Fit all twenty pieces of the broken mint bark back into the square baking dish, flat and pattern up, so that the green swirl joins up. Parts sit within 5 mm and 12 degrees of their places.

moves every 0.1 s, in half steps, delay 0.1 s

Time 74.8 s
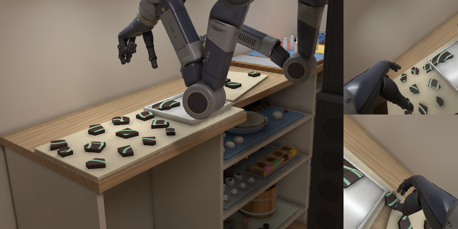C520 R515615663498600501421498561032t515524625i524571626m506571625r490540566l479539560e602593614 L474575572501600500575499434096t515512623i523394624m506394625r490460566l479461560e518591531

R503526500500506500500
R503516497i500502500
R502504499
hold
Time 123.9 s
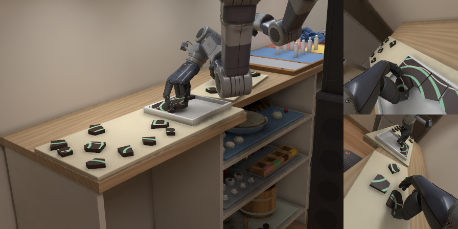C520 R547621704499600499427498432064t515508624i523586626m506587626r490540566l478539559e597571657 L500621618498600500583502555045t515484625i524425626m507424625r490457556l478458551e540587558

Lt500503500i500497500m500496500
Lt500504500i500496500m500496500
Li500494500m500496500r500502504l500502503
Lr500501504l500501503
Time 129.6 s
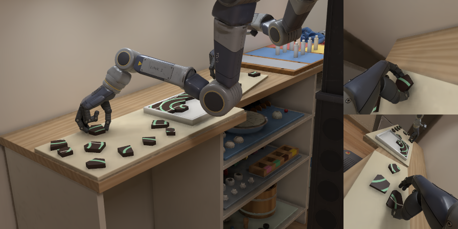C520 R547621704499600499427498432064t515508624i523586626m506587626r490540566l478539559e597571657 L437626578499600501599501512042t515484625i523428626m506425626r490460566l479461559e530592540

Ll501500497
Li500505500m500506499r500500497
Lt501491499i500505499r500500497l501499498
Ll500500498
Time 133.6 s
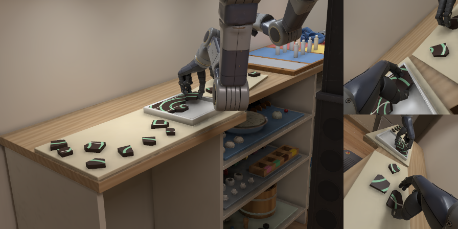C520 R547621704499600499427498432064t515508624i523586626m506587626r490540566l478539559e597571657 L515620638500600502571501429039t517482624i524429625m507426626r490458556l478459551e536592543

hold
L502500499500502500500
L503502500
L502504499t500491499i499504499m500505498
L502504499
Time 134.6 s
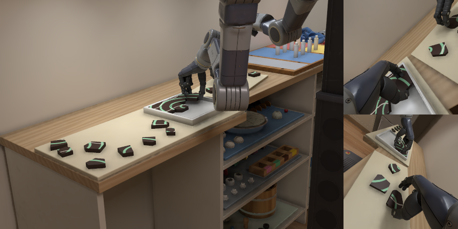C520 R547621704499600499427498432064t515508624i523586626m506587626r490540566l478539559e597571657 L515622638500600502570501429039t517482624i524429625m507427625r490458556l478459551e536592542

L499500498t499490499i499503500
hold
L499498498500502500500
hold
hold
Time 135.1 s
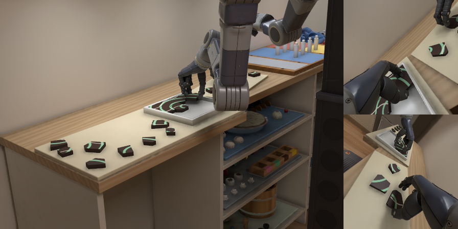C520 R547621704499600499427498432064t515508624i523586626m506587626r490540566l478539559e597571657 L515621639500600502569501428039t516482624i523429625m507426625r490458556l478459551e536592543

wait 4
L499500498
L497500500
L496498498
L496498498
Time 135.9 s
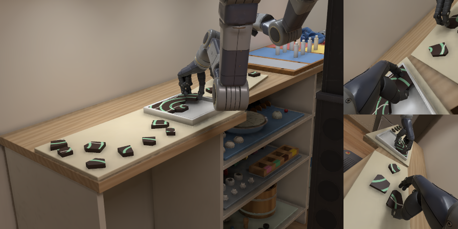C520 R547621704499600499427498432064t515508624i523586626m506587626r490540566l478539559e597571657 L514621639500600502569501428039t515482625i523429625m507426625r490458556l478459551e536592543

L499498498
Lt500493499m500504499
Lt500498500i500501500m500501500
Lt500501500i500499500m500499500
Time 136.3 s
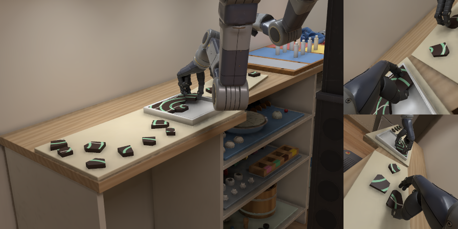C520 R547621704499600499427498432064t515508624i523586626m506587626r490540566l478539559e597571657 L514621639500600501569501428040t515482625i523429626m507426625r490458556l478459551e536592543

Lt500502500i500498500m500498500
Lt500503500i500496500m500497500
Lt500504500i500495500m500496500
Lt500504500i500493500m500495500r500500503l500500503
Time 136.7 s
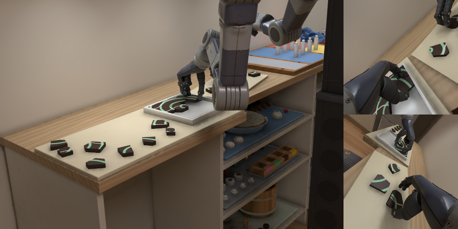C520 R547621704499600499427498432064t515508624i523586626m506587626r490540566l478539559e597571657 L514621639500600502569501428047t515486625i523425626m507423625r490458556l478459551e536592543

Lt500502500r500501504l500501503
Lr500502507l501502506
Li501499500
Lr500499503l500500503
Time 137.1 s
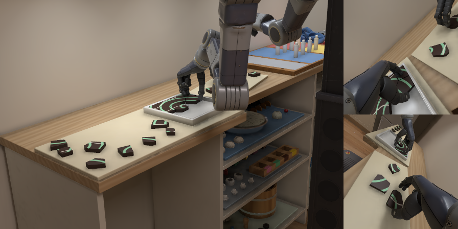C520 R547621704499600499427498432064t515508624i523586626m506587626r490540566l478539559e597571657 L514621639500600502569501428053t515488625i523420626m507419625r490459563l479461557e536592543

Lr500500502l500500502
Lr500500502l500500502
hold
hold
Lr500501501
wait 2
L500494497
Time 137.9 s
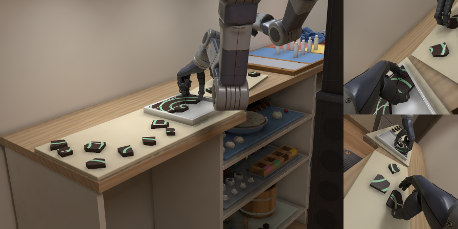C520 R547621704499600499427498432064t515508624i523586626m506587626r490540566l478539559e597571657 L514621639500600502569501428053t515488625i524420626m507419625r490460566l479461559e536592543

L499490496
L495480491500496500500
L486470483500490500500
L476470468500480500500
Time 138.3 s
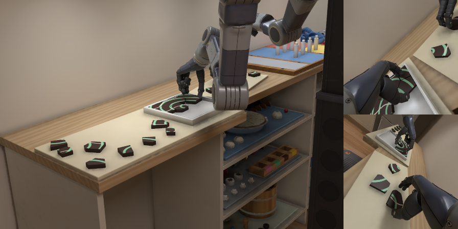C520 R547621704499600499427498432064t515508624i523586626m506587626r490540566l478539559e597571657 L513617638500600501572501430053t515488625i524420626m507419625r490460566l479461559e536592543

L468478456500472500500
L464484449500468500500
L466488448500468500500
L464492449500468500500
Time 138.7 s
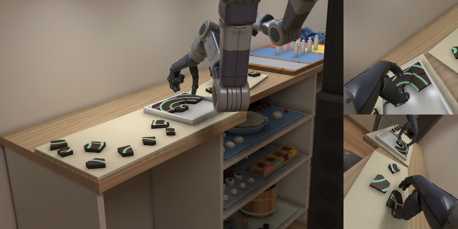C520 R547621704499600499427498432064t515508624i523586626m506587626r490540566l478539559e597571657 L505613628499600502586501449053t515488625i524420626m507419625r490460566l479461559e536593540

L463494450500468500500
L464494449498468501500
L465494446498468501500i500499500
L462496446500466500500
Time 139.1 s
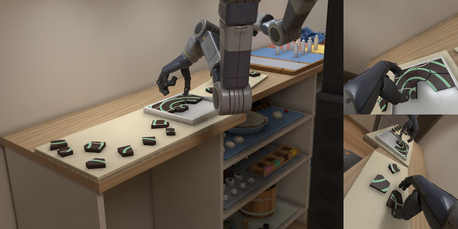C520 R547621704499600499427498432064t515508624i523586626m506587626r490540566l478539559e597571657 L497612617499600501596502471053t515488625i524419626m507419625r490460566l479461559e537593537

L462498446500466500500
L462496449500468500500
L461496451500468500500m499499500
L464498452500468500500
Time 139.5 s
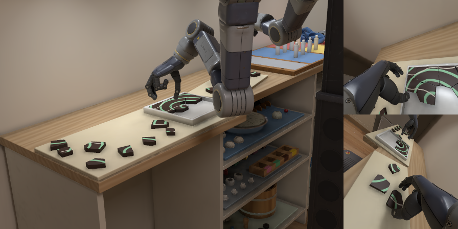C520 R547621704499600499427498432064t515508624i523586626m506587626r490540566l478539559e597571657 L488612606499600501600501497054t515488625i524419626m507419625r490460566l479461559e537593535

L463498450498468501500
L462496449498468501500
L462498449500468500500
L463498447500468500500
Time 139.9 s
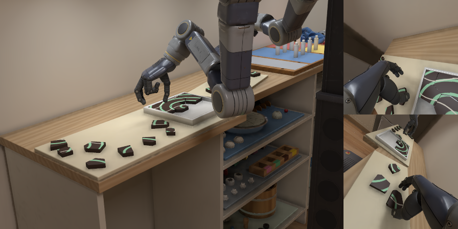C520 R547621704499600499427498432064t515508624i523586626m506587626r490540566l478539559e597571657 L479611595498600501598502521054t515488625i524419626m506418625r490460566l479461559e536594535

L464498449500466500500
L464498449500466500500
L463498450500468500500t500501500i500499500
L463500450500468500500
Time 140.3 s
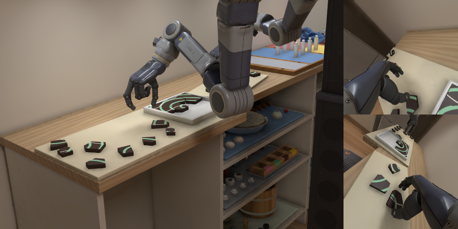C520 R547621704499600499427498432064t515508624i523586626m506587626r490540566l478539559e597571657 L471611584498600501589501545054t515488625i524419626m506418625r490460566l479461559e535593537

L463502447500468500500
L462502446498468501500e496498520
L463500447498468501500
L464500449500468500500
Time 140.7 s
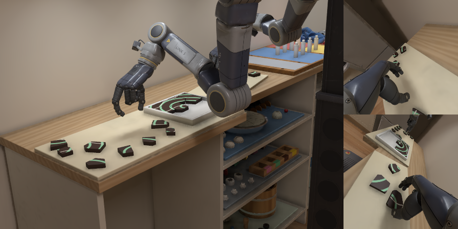C520 R547621704499600499427498432064t515508624i523586626m506587626r490540566l478539559e597571657 L462611573498600500575502566055t515488625i524418626m506418625r490460566l479461559e534593540

L464498449500468500500
L466500450500468500500
L466502448500466500500
L466504448500468500500
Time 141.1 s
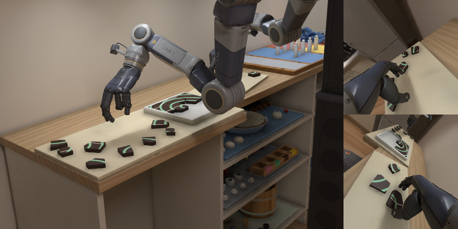C520 R547621704499600499427498432064t515508624i523586626m506587626r490540566l478539559e597571657 L454612562499600500556501583055t515488625i524418626m506418625r490460566l479461559e530592544

L463504447500468500500
L462508449498468501500
L463512450498468501500
L464518452500468500500
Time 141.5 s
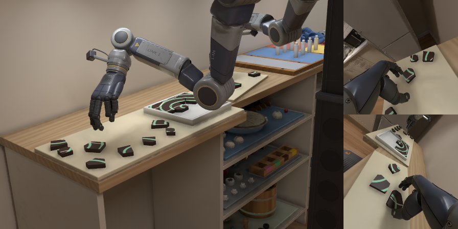C520 R547621704499600499427498432064t515508624i523586626m506587626r490540566l478539559e597571657 L446614551499600499534502594055t515488625i524418626m506418625r490460566l479461559e524589548

L467524458501472502500
L478530471500482503500
L491530484500490500500
L499522493500496500500
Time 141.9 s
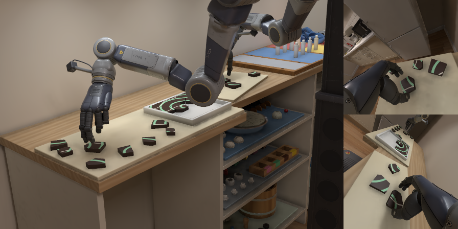C520 R547621704499600499427499432064t515508624i523586626m506587626r490540566l478539559e597571657 L440620545499600499519501598055t515489625i524418626m506418625r490460566l479461559e520588550

L502512499
L502506499
hold
hold
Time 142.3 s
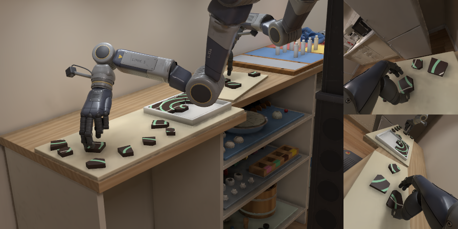C520 R547621704499600499427498432064t515508624i523586626m506587626r490540566l478539559e597571657 L440622545499600499519501598055t515489625i524418626m506418625r490460566l479461559e520588550

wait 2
R499504498
R499510498
R499514498
R499516498
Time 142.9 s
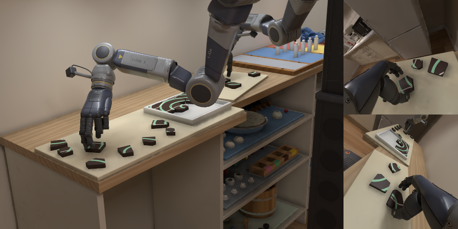C520 R546623704499600499427498432064t515508624i523586626m506587626r490540566l478539559e597571658 L440622545499600499519501598055t515489625i524418626m506418625r490460566l479461559e520588550

R500514497500498500500
R502510496
R500504497500500500500
hold
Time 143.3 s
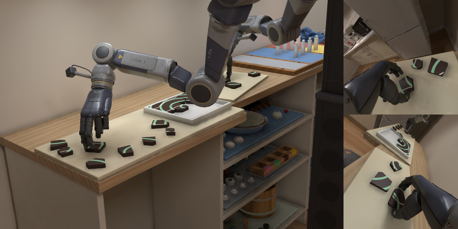C520 R546626704499600499427498432064t515508624i523586626m506587626r490540566l478539559e596570658 L440622545499600499519501598055t515489625i524418626m506418625r490460566l479461559e520588550

R502498499
Rt500504500i500497500m500496500
Rt500505500i500496500m500495500
Rt500505500m500495500
Rt500504500i500496500m500495500
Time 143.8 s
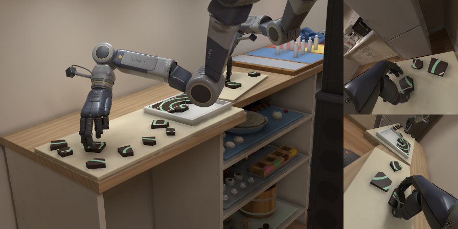C520 R546626704499600499427498432056t515512624i523583626m506582626r490540566l478539559e596570658 L440622545499600499519501598055t515489625i524418626m506418625r490460566l479461559e520588550

Rt500504500i500496500m500494500
Rt500499500i500496500m500499500
Rt500502500i500500499m500499499
Rt501508500i500499500m500497499r500500498l501500499
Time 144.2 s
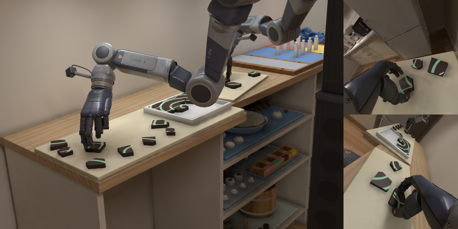C520 R546626704499600499427498432054t515511624i523581626m506580626r490540566l478539559e596570658 L440622545499600499519501598055t515489625i524418626m506418625r490460566l479461559e520588550

Rt501511499i500498500m500496499r500500497l501500497
Ri500497500
Ri500495500m500494499r500500497l501500497
Rt500508499r500500497
Rl501500498
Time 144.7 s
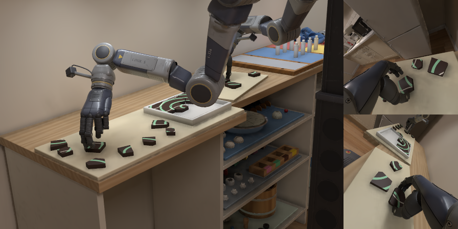C520 R546626704499600499427498432052t515513624i524581626m506580625r490540562l479539556e596570658 L440622545499600499519501598055t515489625i524418626m506418625r490460566l479461559e520588550

Rr500500497l500500498
hold
Rt500509499m500495499r500501497l500500498
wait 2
R500492497r499501499l500501499
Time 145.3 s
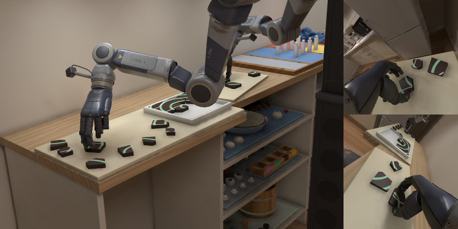C520 R546626704499600499427498432052t515513624i524581626m507580625r490541558l479539553e596570658 L440622545499600499519501598055t515489625i524418626m506418625r490460566l479461559e520588550

R500484497
R499472496500502500500
R498462491500504500500r500501499l500501499
R491458477500514500500
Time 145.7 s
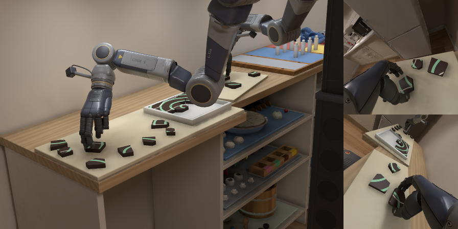C520 R546621704499600499426498433052t515513624i524580626m507580625r490542557l478541552e597571657 L440622545499600499519501598055t515489625i524418626m506418625r490460566l479461559e520588550

R485460460500524500500
R480468449500528500500
R477476446500530500500
R476484444498530501500
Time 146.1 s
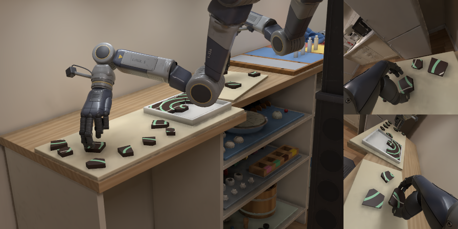C520 R541614694499600500414499449052t515513624i524580626m507580625r490542556l478541551e599580647 L441622545499600499519501598055t515489625i524418626m506418625r490460566l479461559e520588550

R473488444498532501500
R475492445500532500500
R479494444500530500500
R480494443500530500500
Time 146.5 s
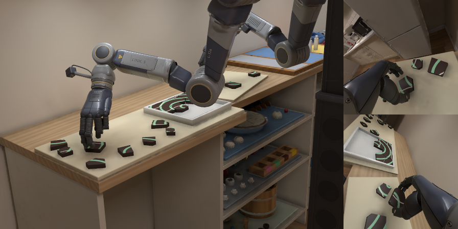C520 R536612682498600500404498471052t515513624i524580626m507580625r490542556l478541551e600588634 L440622545499600499519501598055t515489625i524418626m506418625r490460566l479461559e520588550

R479496444500532500500
R476496444498532501500
R476498444498530501500
R477496446500530500500
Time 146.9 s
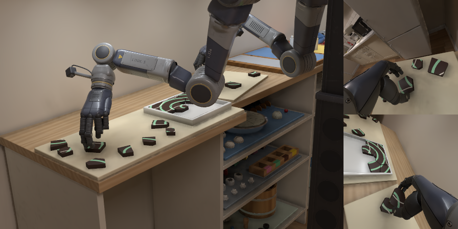C520 R530611670498600500400498495052t515513624i524580626m507580625r490542556l478541551e603592622 L440622545499600499519501598055t515489625i524418626m506418625r490460566l479461559e520588550

R476496447500532500500
R476496447501532502500
R477498446501532502500
R479498444500532500500
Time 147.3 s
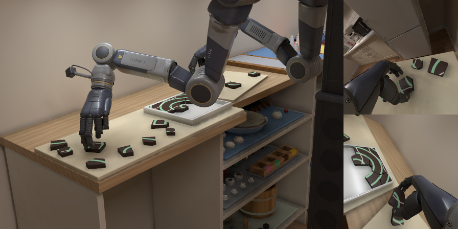C520 R525611658498600501402498520052t515513624i524580626m507580625r490542556l478541551e606594612 L440622545499600499519501598055t515489625i524418626m506418625r490460566l479461559e520588550

R479498444500530500500
R476498444500530500500
R476500444500532500500
R480500446500532500500
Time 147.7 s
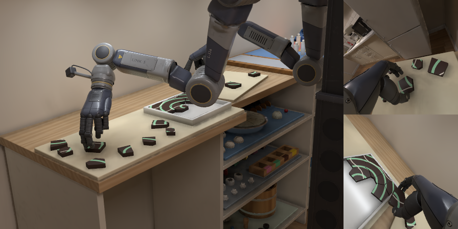C520 R519611646498600501410498543052t515513624i524580626m507580625r490542556l478541551e608594608 L440622545499600499519501598055t515489625i524418626m506418625r490460566l479461559e520588550

R480500449500532500500
R479502447500532500500
R477504446500532500500
R476510447500532500500
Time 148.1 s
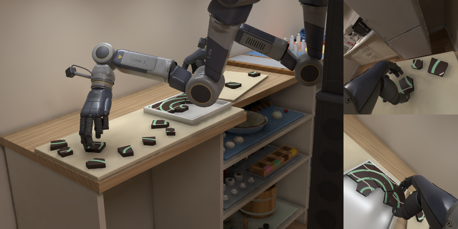C520 R514611634499600502423498563052t515513624i524580626m507580625r490542556l478541551e606594610 L440622544499600499519501598055t515489625i524418626m506418625r490460566l479461559e520588550

R476518450500530500500t501509499r500501499l500501500
R483528462500522500500
R493534480498514501500
R499528490 L503498500
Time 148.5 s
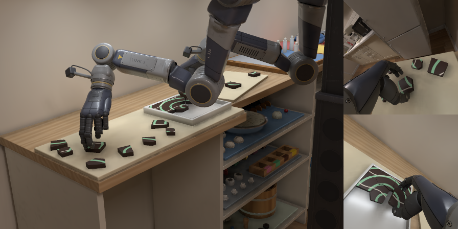C520 R510617626499600502435498576052t515513624i524581626m507580625r490543556l478542551e602594612 L440622544499600499519501598055t515489625i524418626m506418625r490460566l479461559e520588550

R503516495
R504508499
hold
R501498502
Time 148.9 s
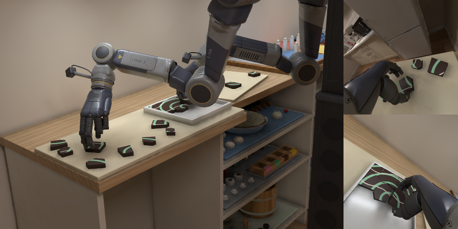C520 R510620625499600502435498576052t515513624i524581626m507580625r490543556l478542551e603594611 L440622545499600499519501598055t515489625i524418626m506418625r490460566l479461559e520588550

hold
hold
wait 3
R504500502
hold
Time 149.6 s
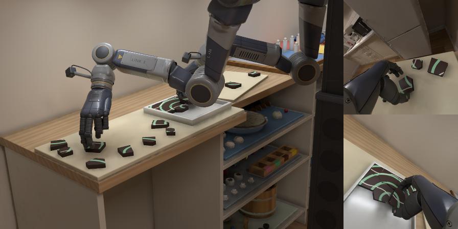C520 R510620626499600502435498576052t515513624i524581626m507580625r490543556l478542551e603594611 L440622545499600499519501598055t515489625i524418626m506418625r490460566l479461559e520588550

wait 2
R502500499
R500500497
R500502497
R502504499500498500500
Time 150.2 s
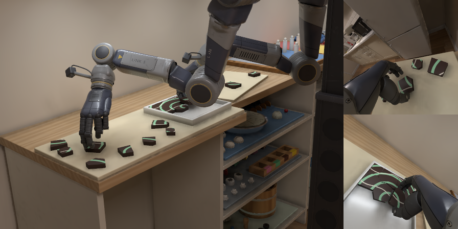C520 R510620626499600502435498576052t515513624i524581626m507580625r490543556l478542551e603594611 L440622545499600499519501598055t515489625i524418626m506418625r490460566l479461559e520588550

R503504497
R502504499
hold
R503500500
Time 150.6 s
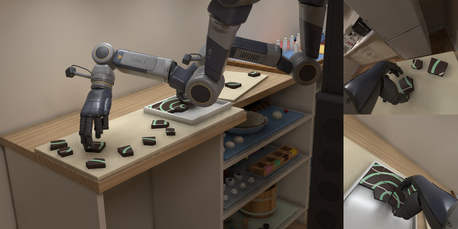C520 R510621625499600502434498575052t515513624i524581626m507580625r490543556l478542551e603594611 L440622545499600499519501598055t515489625i524418626m506418625r490460566l479461559e520588550

hold
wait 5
R501498502
hold
R501500502
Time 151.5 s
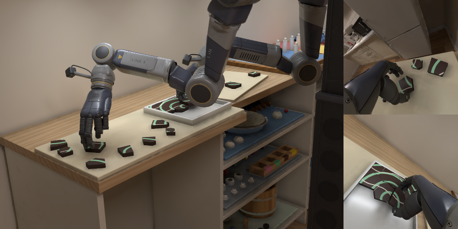C520 R510621626499600502434498575052t515513624i524581626m507580625r490543556l478542551e603594611 L440622545499600499519501598055t515489625i524418626m506418625r490460566l479461559e520588550

hold
Rt500507500i499497500m500497500
Rt500502500i500499500m500499500
Rt500499500i500501500m500501500
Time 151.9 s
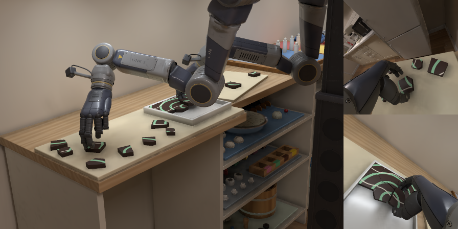C520 R510621626499600502434498575053t515512624i523581626m507580626r490543556l478542551e603594611 L440622545499600499519501598055t515489625i524418626m506418625r490460566l479461559e520588550

Rt500498500i500502500m500502500
Rt500497500i500504500m500504500
Rt500496500i500505500m500505500
Rm500506500r500498504l501498503
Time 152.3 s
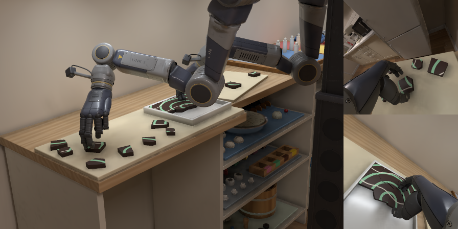C520 R510621626499600502434498575060t515509624i524585626m507583625r490543556l478542551e603594611 L440622545499600499519501598055t515489625i524418626m506418625r490460566l479461559e520588550

Rm500505500r500499503l500499503
Rr500498507l500499504
Rm500501500r500499504l500499502
Rm500499500l501498504
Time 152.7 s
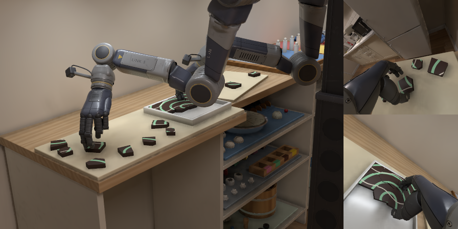C520 R510621626499600502434498575065t515507624i524587626m507588625r490540562l478540555e603594611 L440622545499600499519501598055t515489625i524418626m506418625r490460566l479461559e520588550

Rr500500502
Rr500500502l501499503
Rr500500502
Rr500500502l500500502
Rr500500502
hold
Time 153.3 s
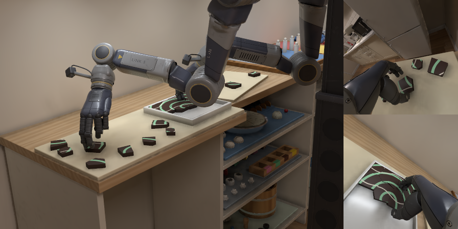C520 R510621626499600502434498575065t515507624i524587626m507587625r490540566l479539560e603594611 L440622545499600499519501598055t515489625i524418626m506418625r490460566l479461559e520588550

R503498500
R501492502
R503482503
R508468512501492502500
R515460524500482500500
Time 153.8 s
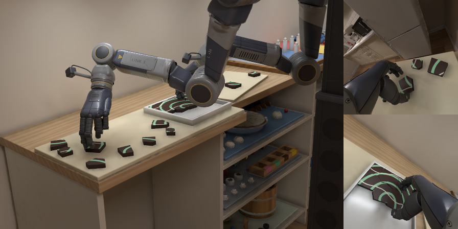C520 R510619627499600502434498575065t515507624i524587626m507587625r490540566l479539560e603594611 L440622545499600499519501598055t515489625i524418626m506418625r490460566l479461559e520588550

R520468533499474498500
R521478537500468500500t500501500i500501500
R522486539500468500500t500505500i500499500m500498500r500500499l500500499
R524490540500468500500t500501500r499500500
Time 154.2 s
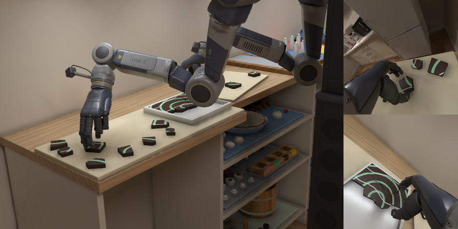C520 R514613634499600501420498559064t515507624i524587626m507587625r490540566l479539560e607594609 L440622545499600499519501598055t515489625i524418626m506418625r490460566l479461559e520588550

R525494539500466500500t500504500i500499500m500498500r500500499
R525496539501466502500t500499500i500498500r500500501
R525496542501468502500l501500501
R525496542500468500500t500499500m500499500
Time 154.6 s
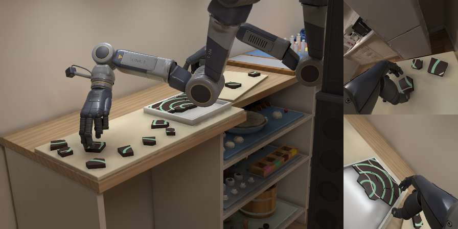C520 R519611643498600501407498537060t515510624i524585626m507585625r490540566l478539559e609594608 L440622545499600499519501598055t515489625i524418626m506418625r490460566l479461559e520588550

R525498542500468500500
R525498542500468500500i500501500
R525500542500466500500t500505500i500499500m500498500r500500499l500501499
R524500540500466500500t500502500i500498500
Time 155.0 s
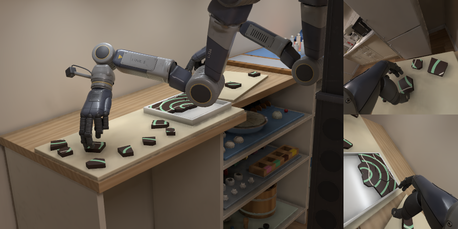C520 R524611652498600501401498513060t515510624i524585626m507584626r490540567l479539560e606594611 L440622545499600499519501598055t515489625i524418626m506418625r490460566l479461559e520588550

R524502540500468500500t500504500i500499500m500498500
R524502540500468500500t500499500i500498500e489492543
R524502540500466500500l500499501
R525504542500468500500t500499500
